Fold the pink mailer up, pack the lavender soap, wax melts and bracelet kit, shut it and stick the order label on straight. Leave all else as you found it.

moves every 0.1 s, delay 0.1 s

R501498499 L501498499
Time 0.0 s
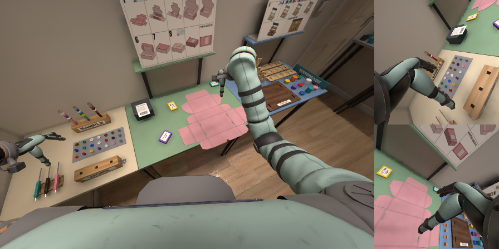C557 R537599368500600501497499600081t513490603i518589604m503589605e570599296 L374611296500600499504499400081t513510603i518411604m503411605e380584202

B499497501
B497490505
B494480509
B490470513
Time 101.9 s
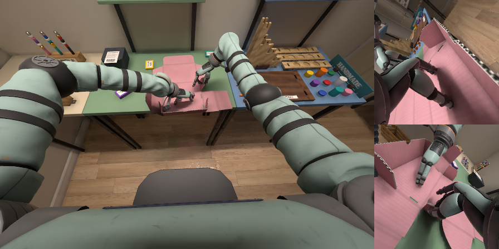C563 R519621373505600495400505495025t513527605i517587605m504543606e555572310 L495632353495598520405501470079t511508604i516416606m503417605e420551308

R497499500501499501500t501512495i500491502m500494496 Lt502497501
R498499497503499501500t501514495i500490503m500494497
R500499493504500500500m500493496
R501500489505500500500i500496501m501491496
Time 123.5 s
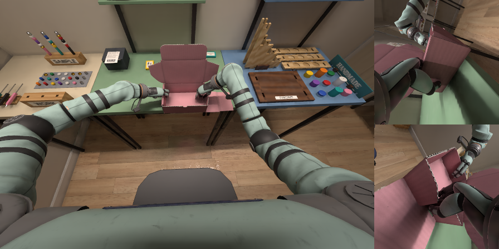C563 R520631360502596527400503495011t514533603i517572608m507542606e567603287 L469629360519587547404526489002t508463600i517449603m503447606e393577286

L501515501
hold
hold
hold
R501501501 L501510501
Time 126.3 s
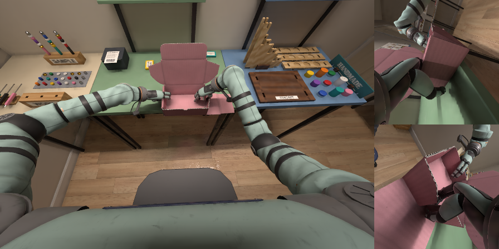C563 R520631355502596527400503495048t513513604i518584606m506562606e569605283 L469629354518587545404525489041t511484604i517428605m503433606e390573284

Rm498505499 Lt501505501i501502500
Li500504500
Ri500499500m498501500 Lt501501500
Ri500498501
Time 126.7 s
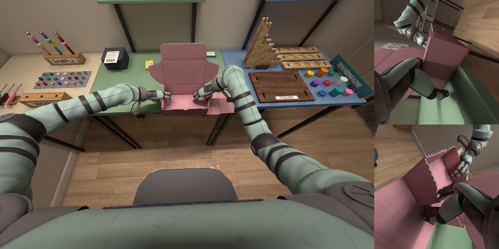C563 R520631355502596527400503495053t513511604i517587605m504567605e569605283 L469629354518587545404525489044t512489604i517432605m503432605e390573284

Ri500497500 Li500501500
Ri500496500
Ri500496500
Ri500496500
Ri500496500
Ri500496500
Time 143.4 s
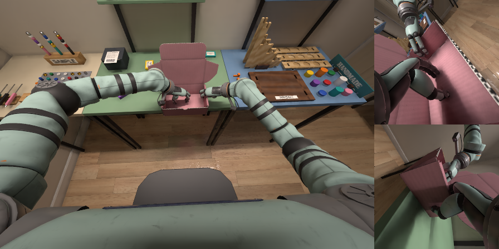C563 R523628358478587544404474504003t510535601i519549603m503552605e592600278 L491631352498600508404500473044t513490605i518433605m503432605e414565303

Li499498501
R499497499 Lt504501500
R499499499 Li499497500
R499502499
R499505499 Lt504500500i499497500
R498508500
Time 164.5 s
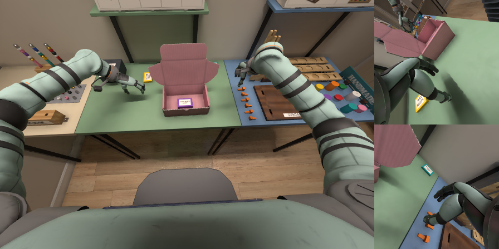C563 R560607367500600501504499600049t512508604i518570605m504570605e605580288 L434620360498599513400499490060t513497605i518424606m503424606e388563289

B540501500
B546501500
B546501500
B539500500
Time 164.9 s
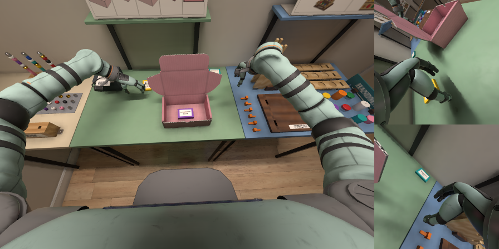C564 R560608366500600500504500600049t512508604i518570605m504570605e605580284 L434622359498599511400499490060t513497605i518424606m503424606e389562286

B527500500
B513500500
hold
hold
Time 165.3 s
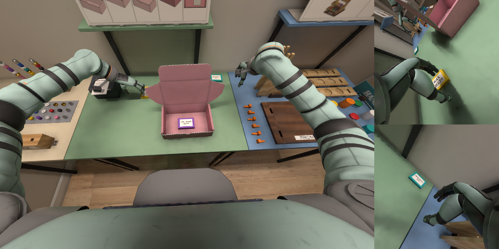C563 R561607365500600500504500600049t512508604i518570605m504570605e606580284 L434621358498599512400499490060t513497605i518424606m503424606e387562285

hold
hold
hold
hold
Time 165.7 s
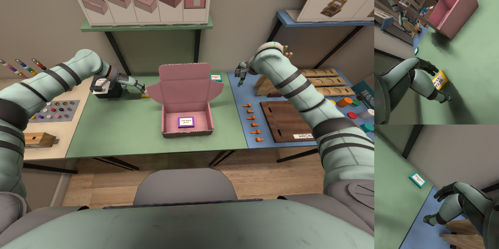C563 R560608366500600500504500600049t512508604i518570605m504570605e605580285 L434621359498599512400499490060t513497605i518424606m503424606e388562287

hold
hold
hold
R491504518500499500500t500498500i500502500m500502500 L511502512500501500500t500503500i500497500m500497500
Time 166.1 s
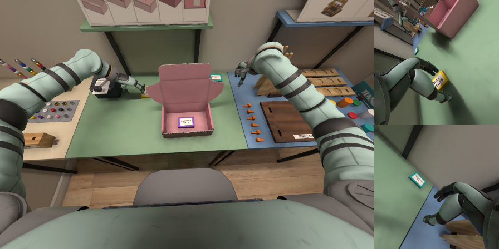C563 R560608367500600500504500600049t512508604i518570605m504570605e605580286 L435621360498599512400499490060t513497605i518424606m503424606e388562288

R482509537t500493500i500508500m500508500 L521506525500502500500t500509500i500491500m500491500
R479512543500499500500t500489500i500512500m500511500 L522510526500503500500
R478513540501499500500 L517513520
R479515531 L510512511
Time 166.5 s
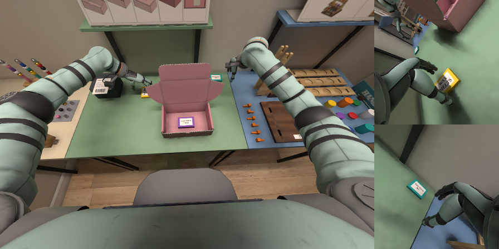C563 R552613383500600499503501600068t512499604i518580606m503580605e590579296 L443626369499599511400500493077t513506605i518416606m503416606e402566296

R480518523m500502500 L505511502
R480521518 L502512498
R482522515 L501512498
R489514509 L500507498
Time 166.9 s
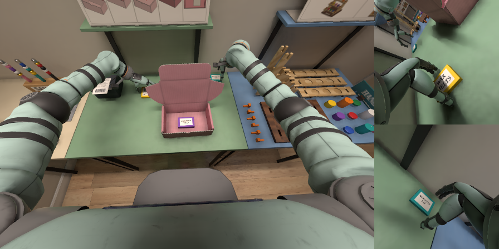C563 R544623393500600500502500600072t512497604i518582605m503582605e577579303 L444632371499599512400500493078t513506605i518415606m503415606e407570297

R497504503501499500500
hold
Lt500497501i500502501m500501500
Lt500493502i500504501m500502500
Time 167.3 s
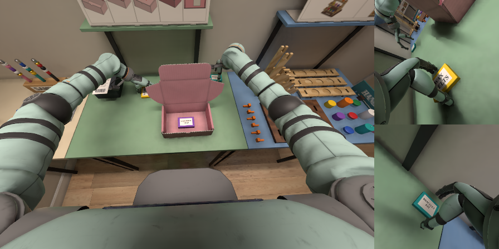C563 R543625394500600500502500600072t512497604i518582605m503582605e575579303 L444632370499599512400500493078t513506605i518415606m503415605e406570297

Lt500490502i500507501m500504500
R500501499 Lt500485502i500509501m500505500
R499506499 L500498499t501486501i500509501m500505500
R499509499 L500498499t501488500i500509501m500504500
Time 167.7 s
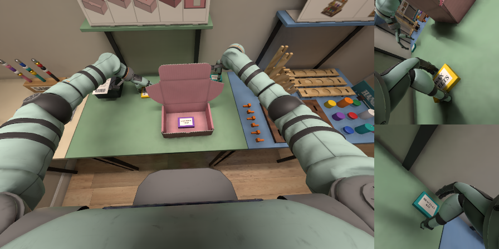C563 R543626394500600500502500600072t512497604i518582605m503582605e575580303 L444632371499599512400500493061t512495607i518422607m503420605e406570297

R500509500 Lt501490499m500503500
R500509499 Li500505500m500503500
R500509498 Lt501494499i500506499m500504500
R500507499 Lt501494499i500507499m500504500
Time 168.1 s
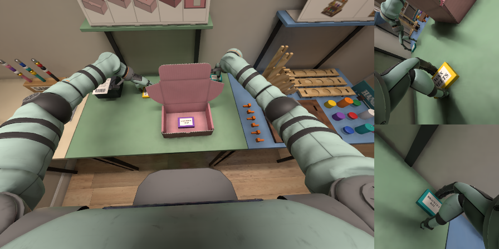C563 R542632394500600500502500600072t512497604i518582605m503582605e573581303 L444632371499599512400500493048t513487606i518427606m503425605e406570297

L500499498t501493499i500508499m500505500
Lt501490498i500510499m500507500
Lt501486497i500512498m500509499
Li500512499
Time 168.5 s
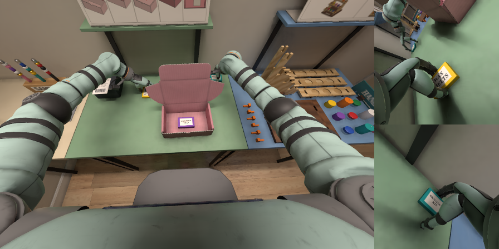C563 R542632394500600500502500600072t512497604i518582605m503582605e573581302 L444632370499599512400500493045t513487605i518429606m503429605e406570297

Lt501484497i500512499m500508499
Lm500507499
R501498498
hold
hold
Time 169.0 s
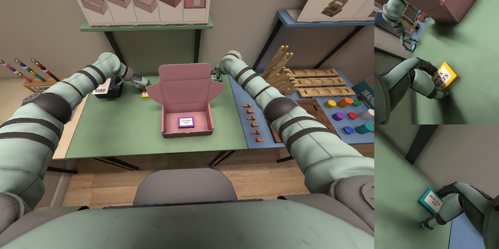C563 R543632394500600500502500600072t512497604i518582605m503582605e573581302 L444632370499599512400500493045t513487605i518430606m503430605e406570297

Rt500503500i500498500m500498500
Rt500506500i500495500m500495500
hold
Rt500505500i500496500m500495500
Rt500505500i500495500m500495500
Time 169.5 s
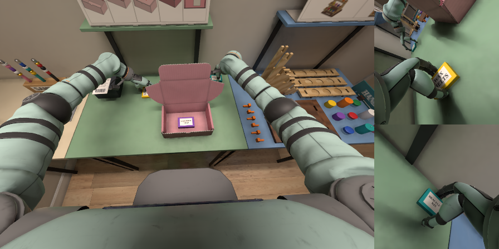C563 R543632394500600500502500600061t512503604i518577605m504577605e573581302 L444632370499599512400500493045t513487605i518430606m503430605e406570297

Rt500505500m500495500
Rt500505500i500495500m500495500
Rt500505500i500495500m500495500
Rt500505500i500495500m500495500
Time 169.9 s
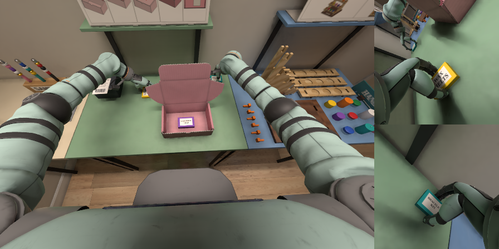C563 R543632394500600500502500600050t512509604i518571605m504571605e573581302 L444632370499599512400500493045t513487605i518430606m503430605e406570297

Rt500504500i500495500m500495500
Rt500501500i500499500m500499500
Rt501508500i500496500m500498500
Rt501515498i499493499m500497499
Rt501518498i499490499m500495499
hold
Rt501517498i500488499m500492499
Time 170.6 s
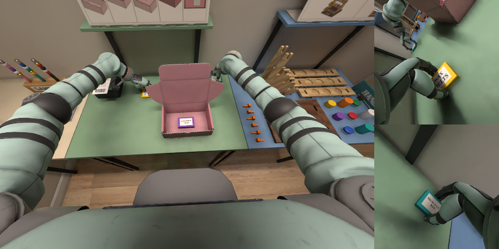C563 R543632394500600500502500600045t513511605i518568605m503569606e573581302 L444632370499599512400500493045t513487605i518430606m503430605e406570297

Rt501517497
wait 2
R502487495 L500490497
R505476490 L498482495
R514471482500501500500 L492476489500499500500
R523470473 L487473481500497500500e470484486
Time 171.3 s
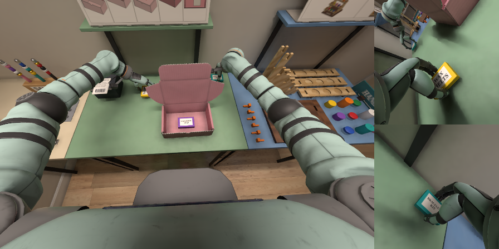C563 R546624390500600501502499600045t513511604i518568605m503568606e580582299 L442626368498599512400499493045t513488605i518430606m503430605e401567295

R526471466 L487474474500494500500
R524474462499499500500e538498480 L489476470500490500500
R520477460499498500500 L493478469500487500500
R517479458499498500500 L497480468499486499500
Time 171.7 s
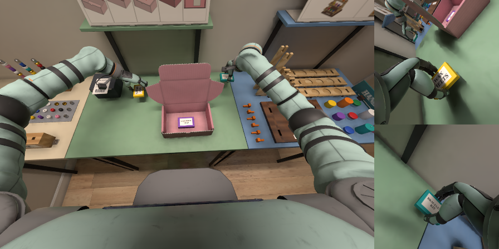C563 R555614377500600501502499600045t513511604i518568606m503568606e598582290 L437617358496599513402499481045t513488605i518430606m503430605e384558284

R513483454499498500500 L499481468499485499500
R509487451499497500500 L500481468499484500500
R504491451498497500500 L500481466499485499500
R501494455498498500500 L500483468500486499500
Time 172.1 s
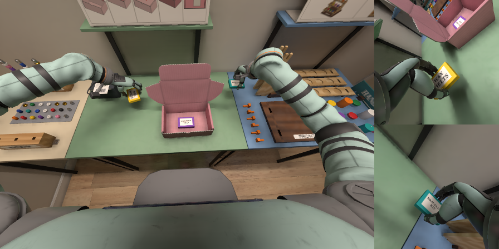C563 R559607354500600501498499600045t513511604i518568606m503568606e611581278 L437608343493599511410499456045t513488605i518430606m503430605e374548273

R500496472 L500489480500491499500
R499498490499499500500
hold
R500500501
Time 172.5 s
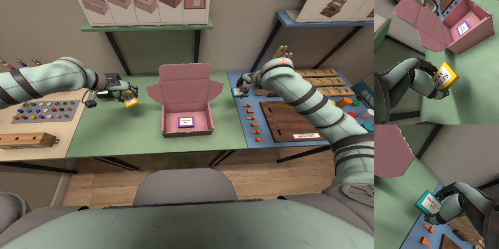C563 R559607348500600501496499600045t513511604i518568606m503568606e614580275 L436606338493599511414500449045t513488605i518430606m503430605e372545270

hold
Rt500518497m500494498
B496500500
B483500500
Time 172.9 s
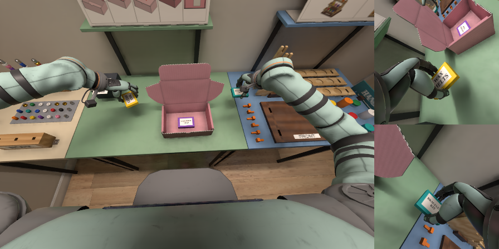C563 R559607347500600500496500600045t512511604i518568606m503569605e614580274 L437606338494599510414500449045t513488605i518430606m503430605e372544269

Li499511499m501507498 B469500500
L501495492 B462500500
L501495492 B464500500
B475499500
